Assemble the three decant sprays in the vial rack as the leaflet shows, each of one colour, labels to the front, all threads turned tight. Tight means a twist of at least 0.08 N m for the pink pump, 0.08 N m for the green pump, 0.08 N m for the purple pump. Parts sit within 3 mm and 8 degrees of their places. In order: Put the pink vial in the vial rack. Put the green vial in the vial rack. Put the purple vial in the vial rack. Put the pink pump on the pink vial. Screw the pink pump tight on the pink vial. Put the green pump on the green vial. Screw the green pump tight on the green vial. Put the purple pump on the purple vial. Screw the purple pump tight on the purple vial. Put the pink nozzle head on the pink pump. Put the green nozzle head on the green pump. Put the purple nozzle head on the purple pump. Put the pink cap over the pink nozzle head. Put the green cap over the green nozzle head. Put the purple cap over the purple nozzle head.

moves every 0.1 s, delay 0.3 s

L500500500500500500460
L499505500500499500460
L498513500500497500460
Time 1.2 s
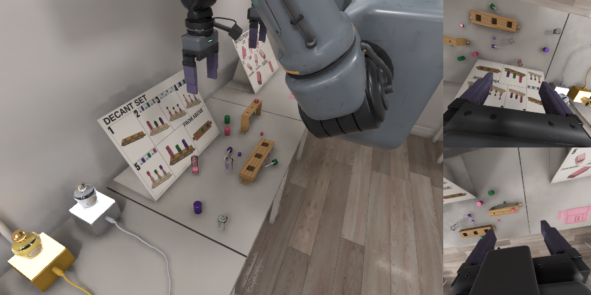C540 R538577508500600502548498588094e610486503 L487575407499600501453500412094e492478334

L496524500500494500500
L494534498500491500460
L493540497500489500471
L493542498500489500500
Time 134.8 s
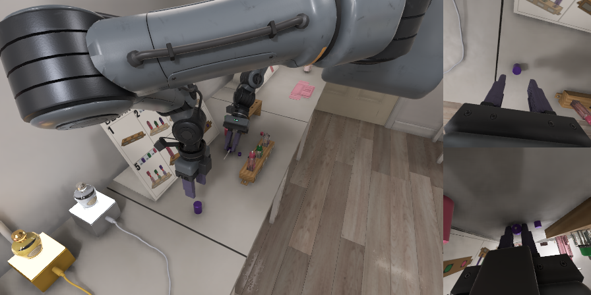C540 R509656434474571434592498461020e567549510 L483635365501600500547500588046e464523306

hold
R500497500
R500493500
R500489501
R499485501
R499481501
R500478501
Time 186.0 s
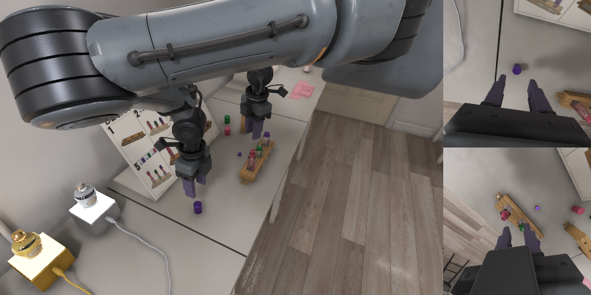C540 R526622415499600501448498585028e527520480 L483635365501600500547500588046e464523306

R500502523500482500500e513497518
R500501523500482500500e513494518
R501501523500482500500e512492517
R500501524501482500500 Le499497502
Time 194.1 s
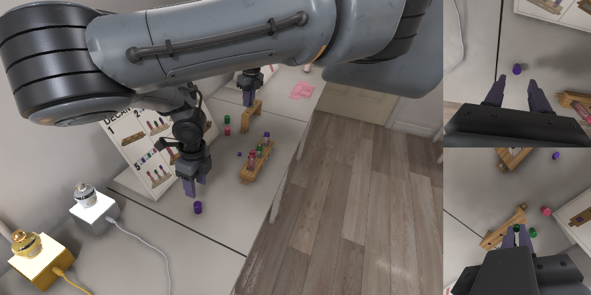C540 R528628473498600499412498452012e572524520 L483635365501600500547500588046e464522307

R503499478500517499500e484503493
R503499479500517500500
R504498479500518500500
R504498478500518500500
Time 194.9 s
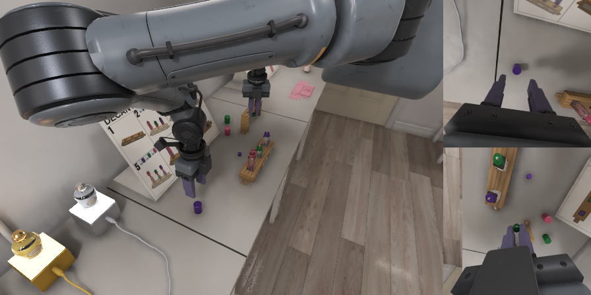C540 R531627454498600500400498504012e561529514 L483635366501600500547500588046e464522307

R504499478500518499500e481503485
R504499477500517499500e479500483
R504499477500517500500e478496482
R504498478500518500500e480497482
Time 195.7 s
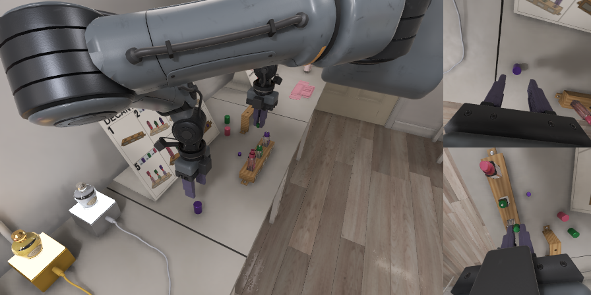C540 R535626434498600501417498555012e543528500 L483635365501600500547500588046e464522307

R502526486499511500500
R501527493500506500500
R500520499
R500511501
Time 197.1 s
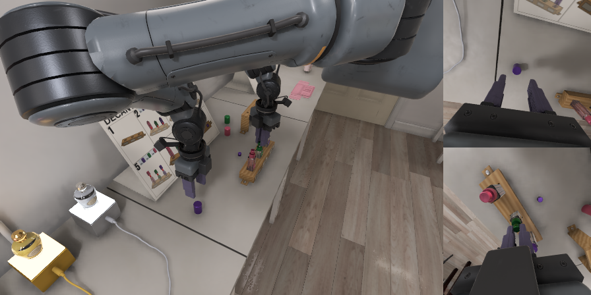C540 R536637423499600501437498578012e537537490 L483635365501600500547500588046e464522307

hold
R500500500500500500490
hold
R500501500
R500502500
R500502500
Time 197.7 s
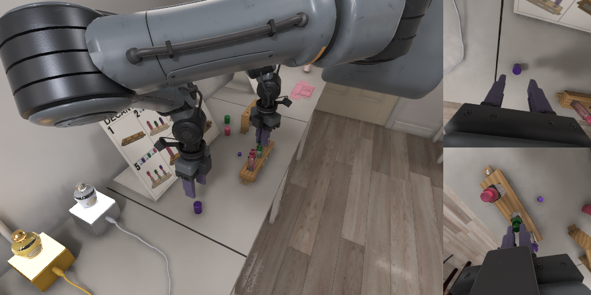C540 R537637423499600501437498578012e537537490 L483635365501600500547500588046e464522307

R500502500
R500502500
R500502500
R500502500
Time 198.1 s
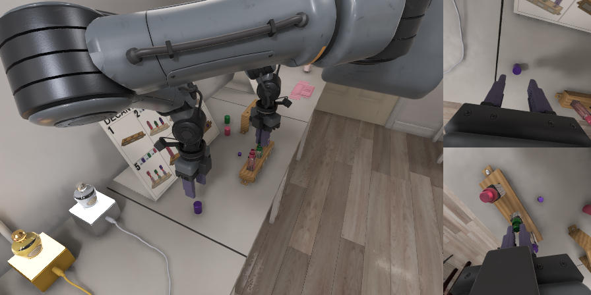C540 R537638423499600501437498578012e537538490 L483635365501600500547500588046e464522307

R500503500
R500503500
R500503500
R500504500
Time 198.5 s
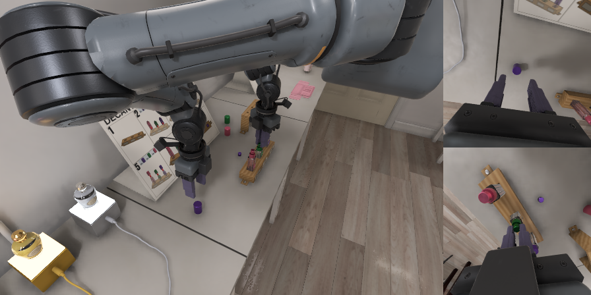C540 R537639423499600501437498578012e537538490 L483635365501600500547500588046e464522307

R500505500
R501506500
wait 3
R501505500
R501503500
R501501500
R501500500
R501498500
R500497500
hold
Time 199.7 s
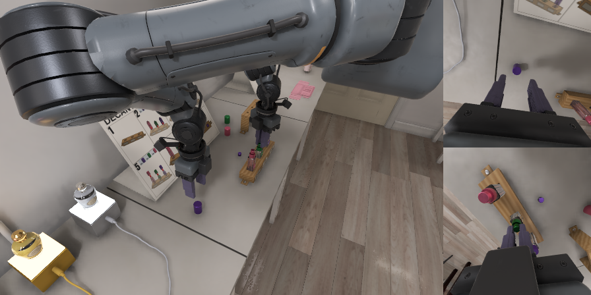C540 R537639423498600501437498578012e537539490 L483635365501600500547500588046e464523307

R500499500
hold
hold
hold
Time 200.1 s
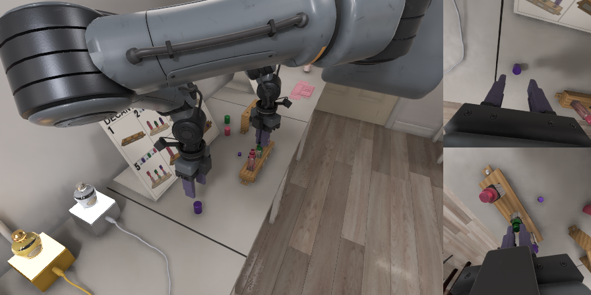C540 R537638423499600501437498578012e537538490 L483635365501600500547500588046e464522307

R501501500
hold
R500502500
R500502500
R500502500
Re498497498
hold
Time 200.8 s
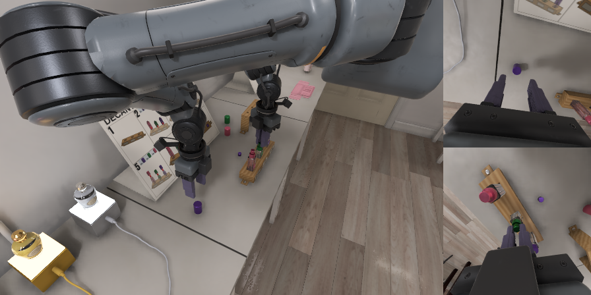C540 R537638423499600501437498578012e537539490 L483635365501600500547500588046e464522307

hold
hold
R500500500500500500516
hold
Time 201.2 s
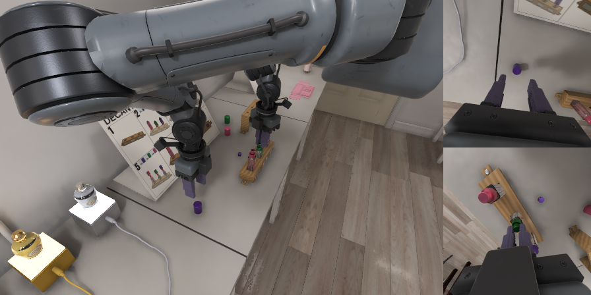C540 R537639423499600501437498578012e537538489 L483635365501600500547500588046e464522307

hold
hold
hold
hold
hold
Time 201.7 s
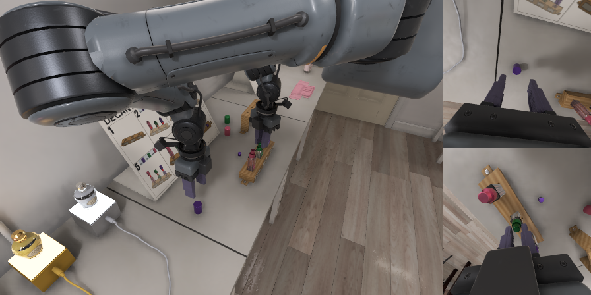C540 R537639423499600501437498578026e537538489 L483635365501600500547500588046e464522307

hold
R500495500
R500489500
R498484500500497500500
R497482501500493500500
R495487502500488500500
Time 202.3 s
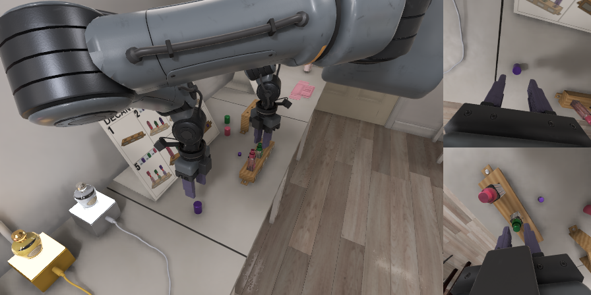C540 R537638423499600501437498578028e536537489 L483635365501600500547500588046e464522307

R494494504500485500500
R493498504500483500500
R492500503500483500500
R492501503500483500500
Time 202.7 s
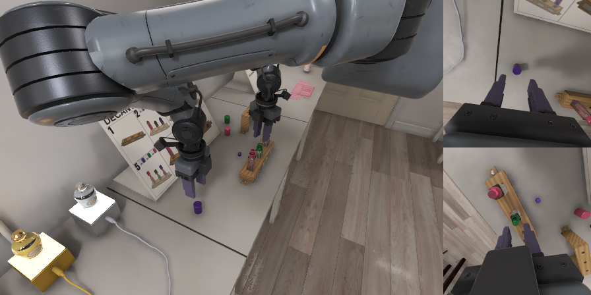C540 R535631424498600501429498571028e536532490 L483635366501600500547500588046e464522307

R492502503500483500500
R492503504500483500500e497492498
R492503503500483500500e497493498
R492502503500483500500
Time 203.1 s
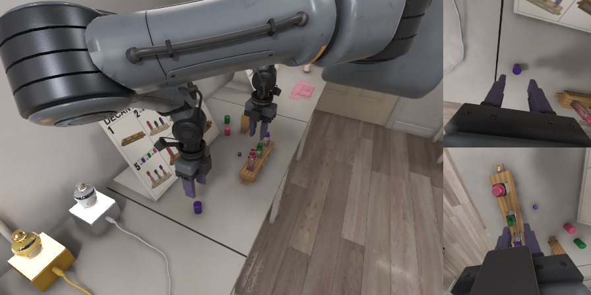C540 R532631425498600500413498550028e535530491 L483635365501600500547500588046e464522307

R492502503500483500500
R492502503500483500500
R492502503500483500500
R493502503500483500500
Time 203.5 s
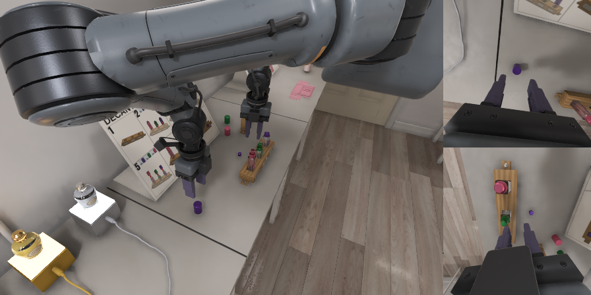C540 R528632426498600500403498526028e535528491 L483635365501600500547500588046e464522307

R494502503500483500500
R493502503500483500500
R493502503500484500500
R493502503500484501500e497493497
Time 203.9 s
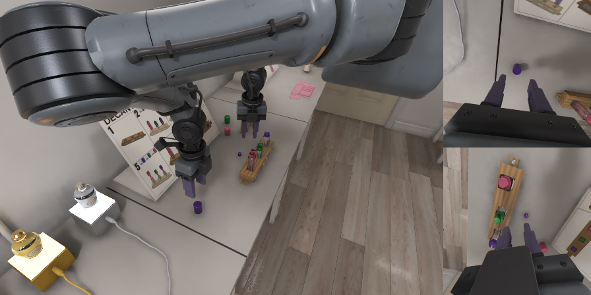C540 R525633428499600499400499499028e534526490 L483635365501600500547500588046e464522307

R492503504500483501500
R492505503500483500500
R494507502500483500500
R495510502500483500500
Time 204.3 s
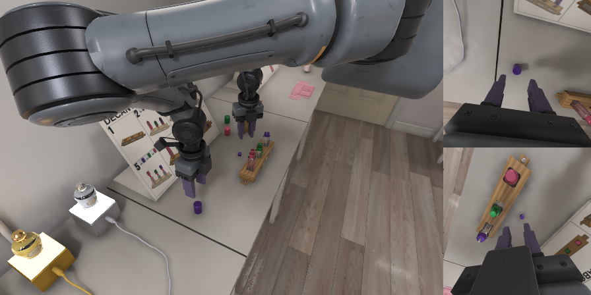C540 R522634429498600499404498474028e533524489 L483635365501600500547500588046e464522307

R496516502500483500500
R498526502500483500500
R501535501500484500500e504528498
R501535500500487500500e511538503
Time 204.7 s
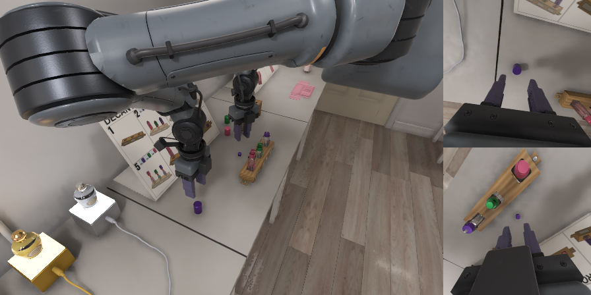C540 R519637430499600499414498449028e532523488 L483635365501600500547500588046e464522307

R501530499500491500500e509532500
R500522500e505519498
R499514500
hold
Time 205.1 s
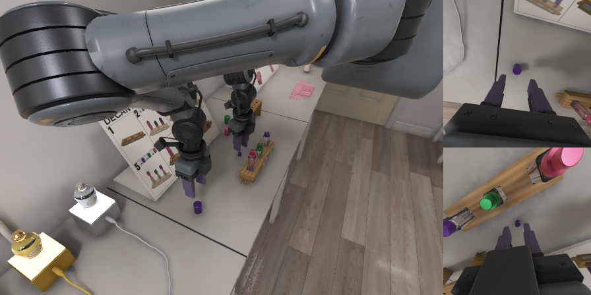C540 R518651430499600498428499430028e534535487 L483635365501600500547500588046e464522307

R500502500
hold
hold
R500500500500500500493
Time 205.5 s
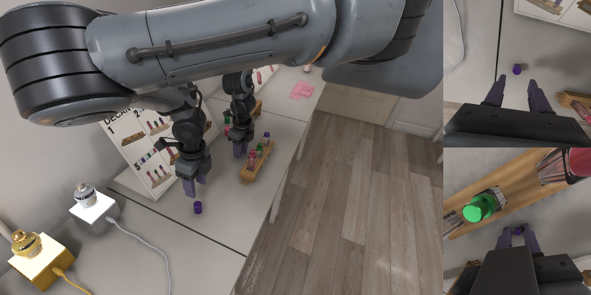C540 R518658430499600499431499428028e535541485 L483635365501600500547500588046e464522307

R499501500
hold
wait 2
R500500500500500500493
hold
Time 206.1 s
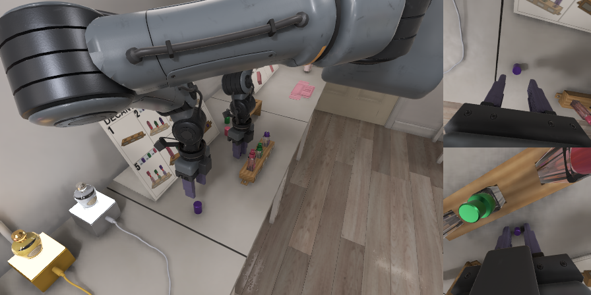C540 R518658431499600499431498428028e535541485 L483635365501600500547500588046e464522307

R500500500500500500495
hold
hold
R500493500500498500500
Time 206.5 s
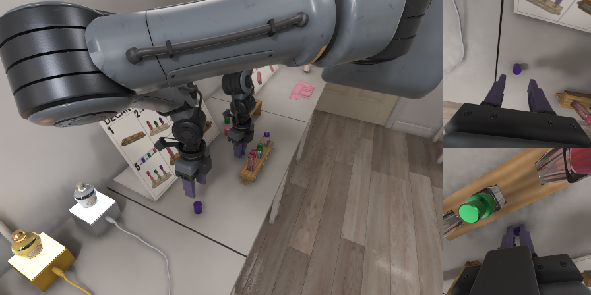C540 R518658430499600499431498428014e535541485 L483635365501600500547500588046e464522307

R500485500500496500495
R499476500500493500504
R500468500500490500500
R501461501500489500500
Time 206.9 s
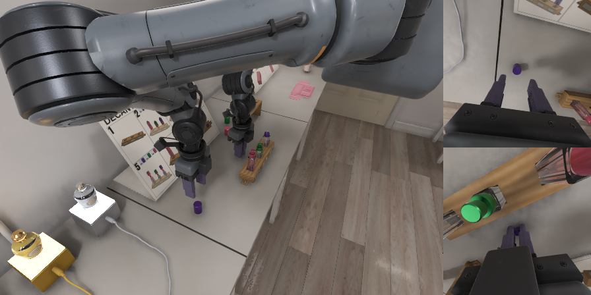C540 R518657430499600499432498427012e535540486 L483635365501600500547500588046e464522307

R502460501500488500500e497468506
R505467501500485499500e498470506
R509476503500483499500e500477504
R513485504500482500500
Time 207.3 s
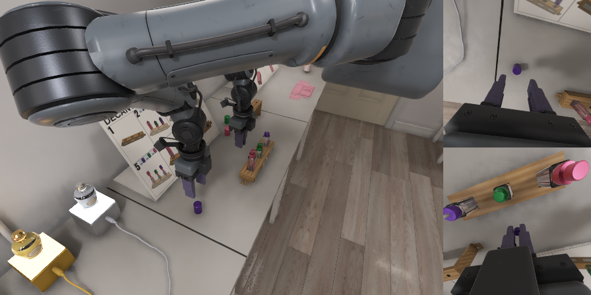C540 R518643430499600498442498418012e534530489 L483635365501600500547500588046e464522307

R514492504500482500500
R514496504500482500500
R515497504500483500500
R516496504500483499500
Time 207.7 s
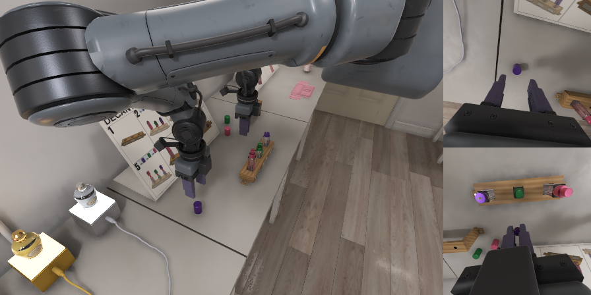C540 R522632431500600498464498407012e534520491 L483635365501600500547500588046e464522307

R516496505500482500500
R515496506500482500500
R516497505500482500500
R516497505500483500500e506499507
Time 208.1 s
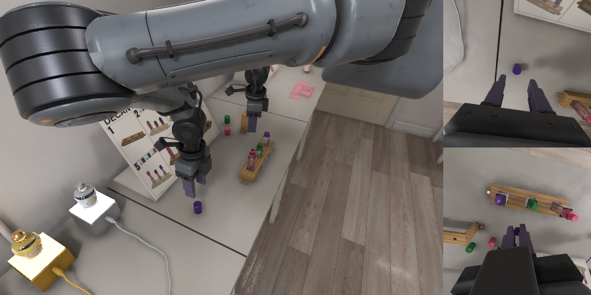C540 R529630433501600498491498400012e535517493 L483635365501600500547500588046e464522307

R515497505500483500500e509505512
R515497505500482499500e510507510
R516499504500482500500e510509510
R513505504500485500500e510514509
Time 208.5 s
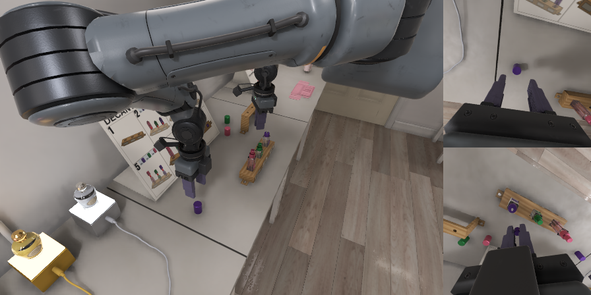C540 R536628435500600498518498402012e537515496 L483635365501600500547500588046e464522307

R511512504500489500500e509517507
R506514502500494500500e508519505
R502514501e509521505
R500509500e507515505
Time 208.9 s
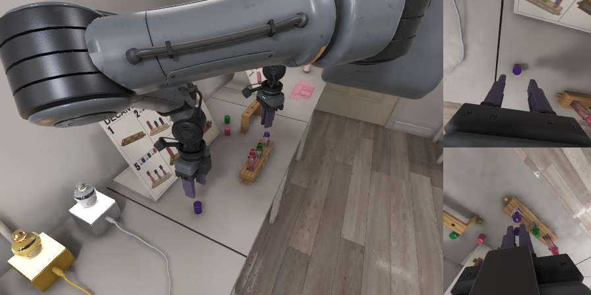C540 R542629437501600499543498410012e542520501 L483635365501600500547500588046e464523307

hold
hold
hold
hold
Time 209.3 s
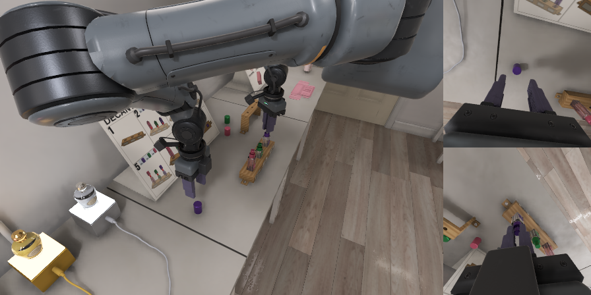C540 R544634438502600498548498412012e546528503 L483635365501600500547500588046e464522307

R499500499
hold
R499501499
hold
